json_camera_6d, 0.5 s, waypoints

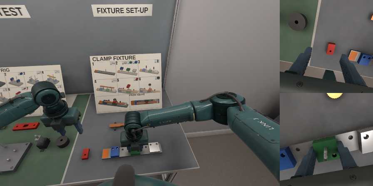R -22 262 553, 1 76 64, 100 -7 6, 43. L -283 161 492, 0 76 64, 99 -7 8, 60. Base. Head -6 40. Camera 583, 0 -77 -64
{"right": {"position": [-0.022, 0.262, 0.553], "rotation": [-0.091, -0.642, 0.762, 0.996, -0.065, 0.064], "gripper": 0.043}, "left": {"position": [-0.283, 0.161, 0.492], "rotation": [-0.108, -0.640, 0.761, 0.994, -0.073, 0.080], "gripper": 0.060}, "base": [0.000, 0.000, 0.000], "head": [-0.103, 0.699]}

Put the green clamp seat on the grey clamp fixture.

{"right": {"position": [-0.022, 0.262, 0.553], "rotation": [-0.090, -0.641, 0.762, 0.996, -0.068, 0.060], "gripper": 0.055}, "left": {"position": [-0.283, 0.161, 0.492], "rotation": [-0.114, -0.634, 0.765, 0.993, -0.080, 0.082], "gripper": 0.060}, "base": [-0.001, 0.000, 0.000], "head": [-0.100, 0.699]}
